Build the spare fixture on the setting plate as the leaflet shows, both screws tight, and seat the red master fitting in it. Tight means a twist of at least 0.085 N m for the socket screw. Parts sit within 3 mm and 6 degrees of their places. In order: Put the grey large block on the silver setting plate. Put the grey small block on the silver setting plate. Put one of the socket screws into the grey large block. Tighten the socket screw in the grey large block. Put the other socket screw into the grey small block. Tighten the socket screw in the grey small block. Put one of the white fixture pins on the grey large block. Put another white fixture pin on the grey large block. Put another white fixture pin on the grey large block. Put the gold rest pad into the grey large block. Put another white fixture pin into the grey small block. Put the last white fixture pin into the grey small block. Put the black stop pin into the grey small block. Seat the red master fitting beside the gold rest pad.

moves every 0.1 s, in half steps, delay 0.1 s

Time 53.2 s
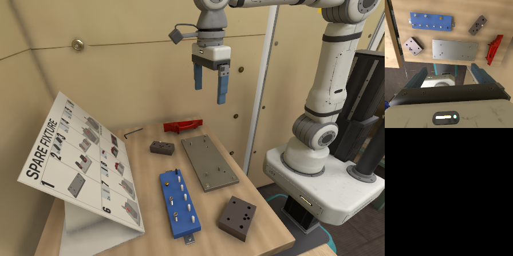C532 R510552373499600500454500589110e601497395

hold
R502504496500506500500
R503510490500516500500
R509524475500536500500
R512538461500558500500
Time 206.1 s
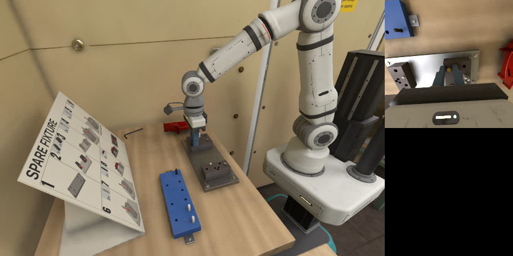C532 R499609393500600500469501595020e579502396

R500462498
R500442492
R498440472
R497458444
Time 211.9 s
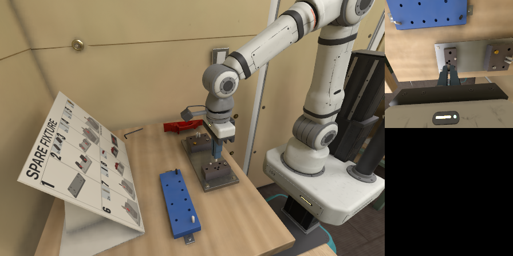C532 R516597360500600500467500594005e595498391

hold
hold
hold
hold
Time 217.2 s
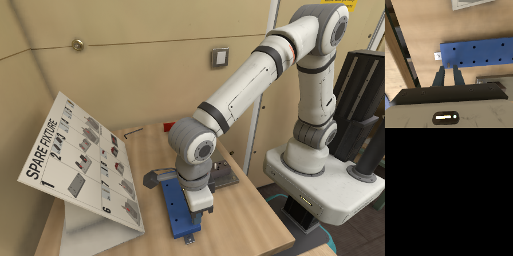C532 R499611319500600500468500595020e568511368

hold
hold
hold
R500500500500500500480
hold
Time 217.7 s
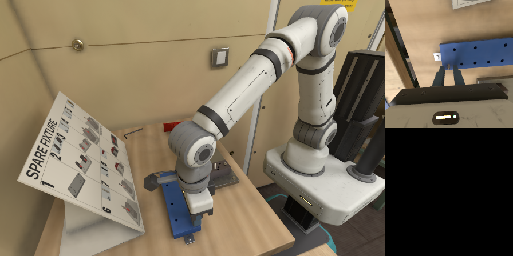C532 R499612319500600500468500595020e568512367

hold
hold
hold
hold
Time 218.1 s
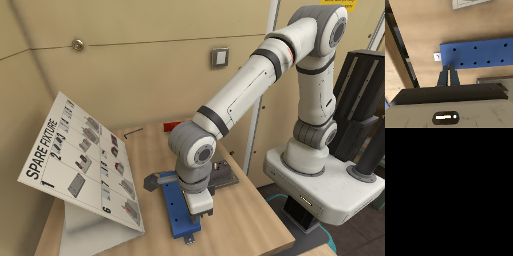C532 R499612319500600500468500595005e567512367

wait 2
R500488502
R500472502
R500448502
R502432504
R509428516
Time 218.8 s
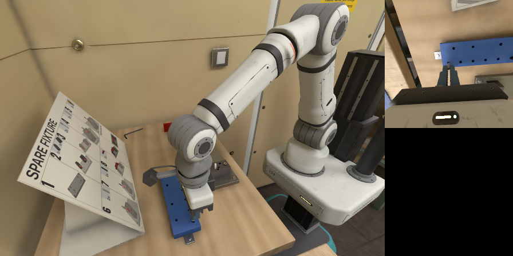C532 R499607320500600500468500595005e569510369

R518436535
R532456560
R541476582
R550490599
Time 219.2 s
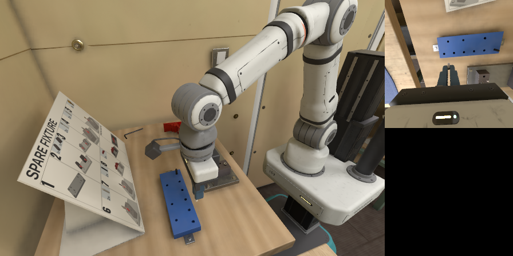C532 R502595326500600500468500595005e576506375

R552494605
R552494605
R550494601
R543498588
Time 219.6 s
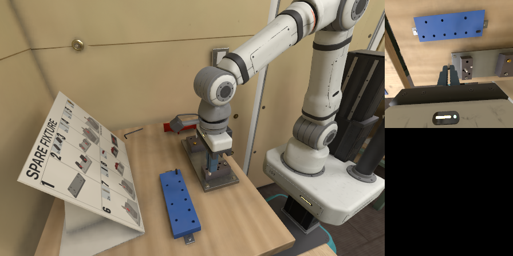C532 R512593346500600500468500595005e589500386

R534504568
R520516543
R509524524500498500500
R503522510
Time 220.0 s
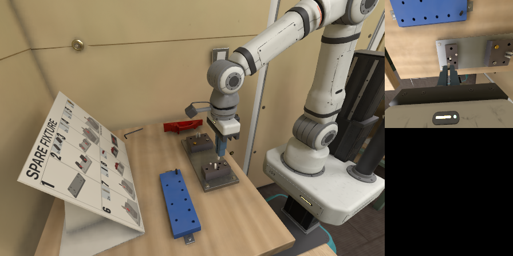C532 R519595361500600500468500595005e598497393

R500514502
hold
hold
R500500500
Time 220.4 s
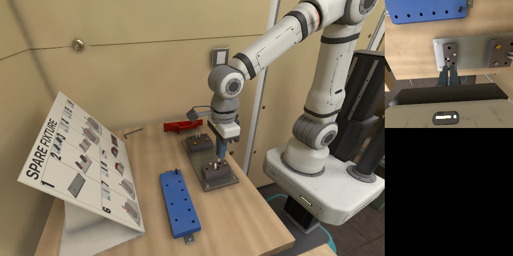C532 R519597362500600500468500595005e598497392

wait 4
R500508500
R500518500
R500524500
R500524500
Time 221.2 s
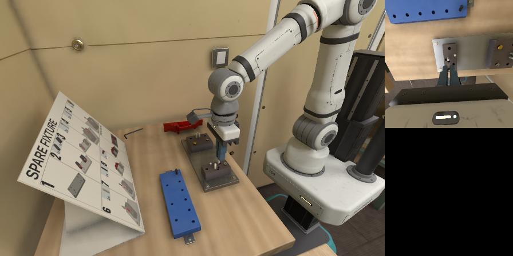C532 R519600362500600500468500595005e596498392

R500522500
R500520500
R500518500
R500518500
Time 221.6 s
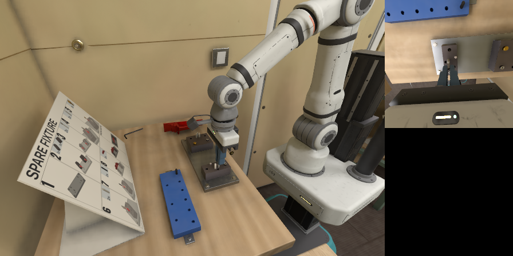C532 R519605362500600500468500595005e594498391

R500514500
R500510500
hold
hold
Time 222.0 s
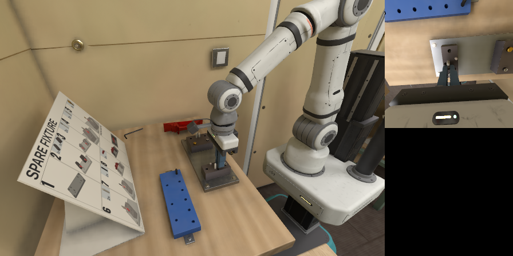C532 R519607362500600500468500595005e593498391

R500500500502500500515
hold
hold
hold
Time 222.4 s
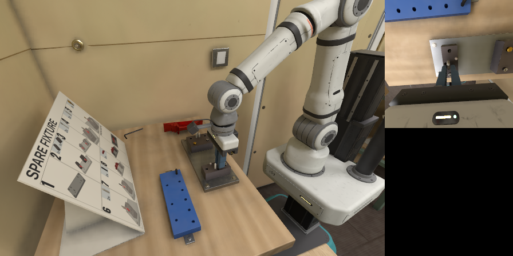C532 R520607362500600501468499595019e593498391

hold
R500500500
R500498500
R500486500
R498472500
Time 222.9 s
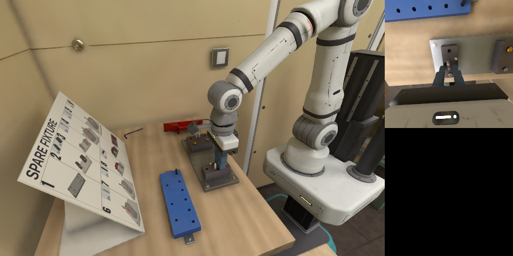C532 R520607362500600501468499595020e593498391

R484452501
R466446500
R434464498
R406494495
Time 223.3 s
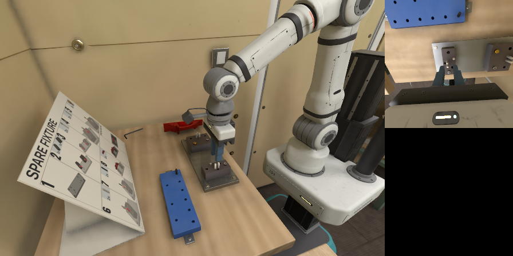C532 R515597362500600500468499595020e595498391

R386512495
R382518495
R394516496
R412520497
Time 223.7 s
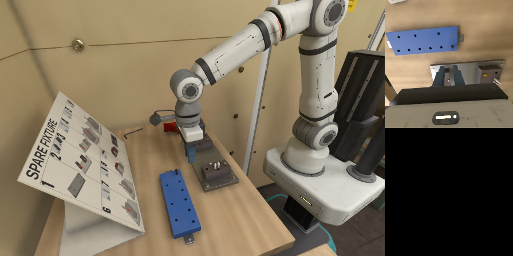C532 R490600360501600501468500595020e573505386

R444524497
R470528498
R488524499
R496516500498502500500
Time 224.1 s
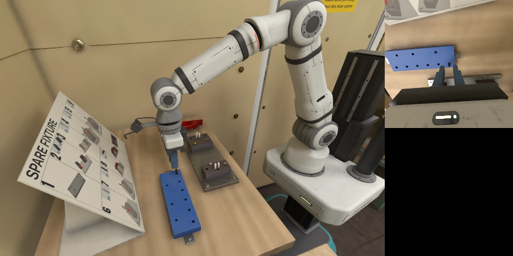C532 R483604360500600501468499595020e565509384

hold
R502502500
hold
hold
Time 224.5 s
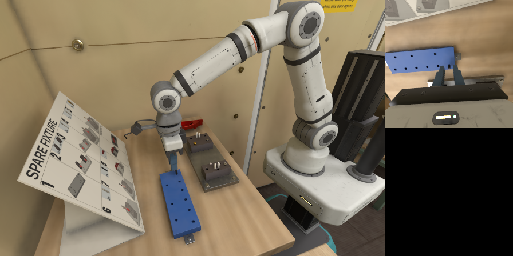C532 R482606360500600500468500595020e564509384

hold
R500508500
R500518500
R500526502502498500500
R500526502
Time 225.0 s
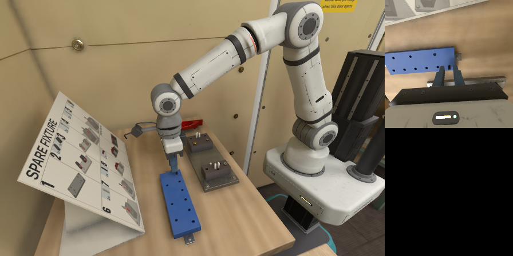C532 R482608360500600500468500595020e563510384

R500520500
R500512500
R500506500
hold
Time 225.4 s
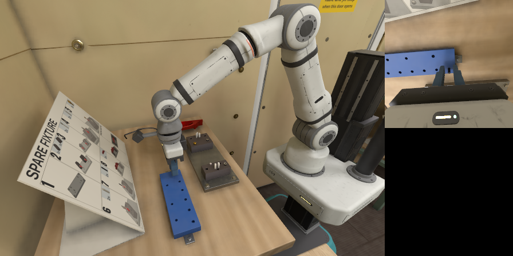C532 R482612360500600501468500595020e562510383

hold
R500498500500500500480
hold
hold
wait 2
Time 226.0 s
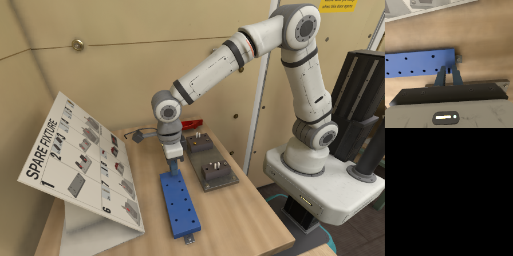C532 R482612360500600501468499595007e562511383

hold
hold
hold
R502486500
R502470500
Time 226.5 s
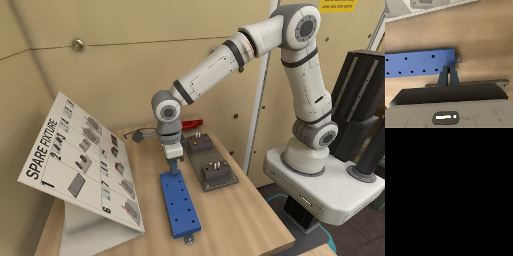C532 R482612360500600501468499595005e562511383

R502444500
R504428500500496500500
R522426499500474500500
R542438496500446500500
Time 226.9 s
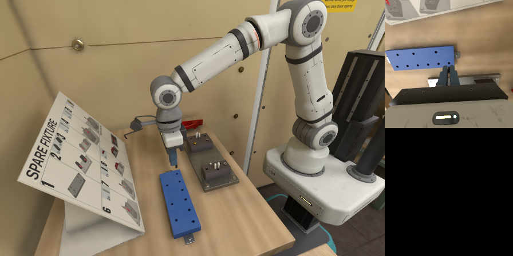C532 R484599360500600501462499592005e568507385

R564462494500422500500
R572482494500410500500
R578492496500404498500
R578494494500400498500
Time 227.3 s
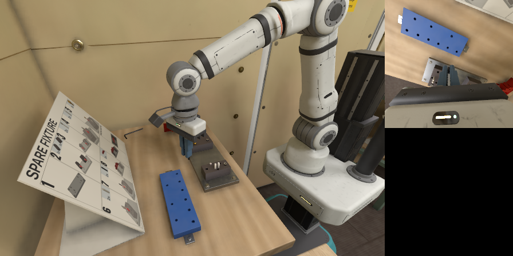C532 R495594359499600501422499562005e577503386

R578494494500400498500
R576494494498404498500
R568496494498416498500
R556502495500430500500
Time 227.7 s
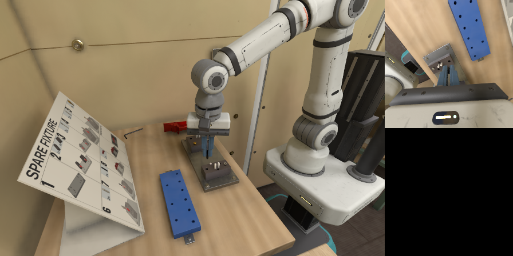C532 R511592358500600500400500500005e590499389

R538514496500450500500
R524522499500468500500
R510522499
R504516500500496500500
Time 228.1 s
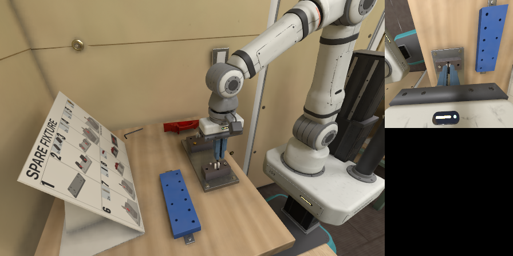C532 R518596357500600500405500468005e596498391

R500508500
hold
hold
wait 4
R500508500
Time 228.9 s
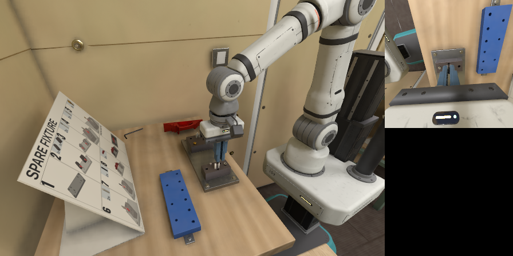C532 R518597357499600500405499468005e596498391

R500516500
R500524498
R500526498
R502524500
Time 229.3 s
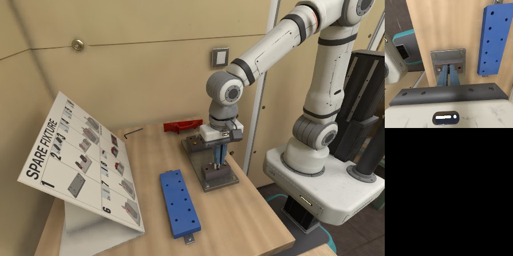C532 R518600357500600500405500468005e594498390

R500518500
R500516500
R500518500
R500516500
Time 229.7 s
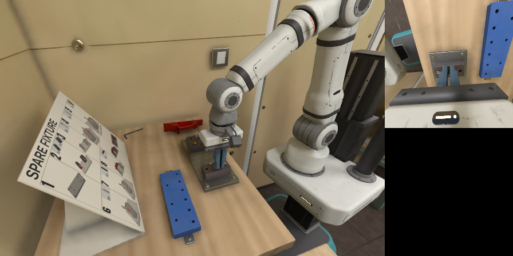C532 R518605357500600500405500468005e592499389

R500510500
hold
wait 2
R500500500500500498515
hold
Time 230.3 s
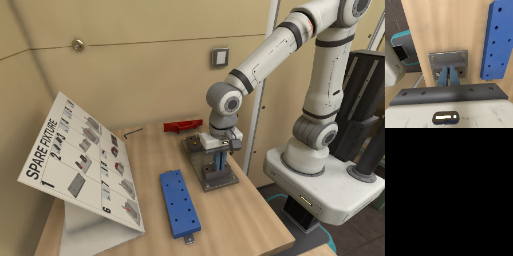C532 R518606357500600500405500468005e592499389

hold
R500500500
hold
hold
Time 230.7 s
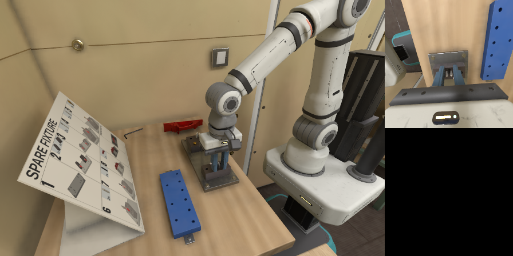C532 R518606357500600500405500468020e591499389

R500492500
R500480500
R498462506500502502500
R495446518500510500500
R486448543500524500540
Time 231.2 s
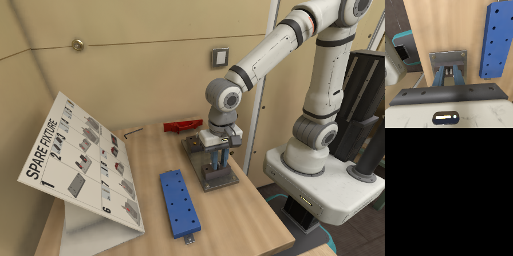C532 R518603357500600500405500469020e593498390

R476468569500540500540
R467490594500552500540
R462500608500562500540
R461504616502566500533
